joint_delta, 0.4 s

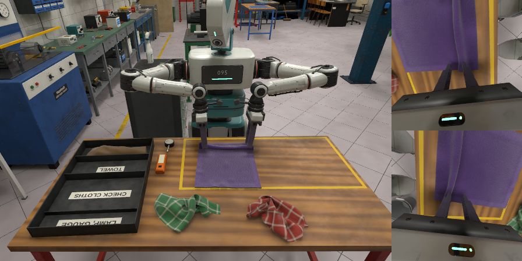R joints 100 37 -101 127 -94 76 1, 364 -92 872, 13 9 -99, 99 -2 13, 34. L joints 99 43 -100 129 -94 77 -4, 366 117 875, 12 -9 -99, -99 1 -13, 33. Torso joints 306. Base. Camera 1299 -106 1535, -85 -2 -53, -1 100 -2

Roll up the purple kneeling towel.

R499489497594468507609498 L494514502598471509587497 T504 B500500500
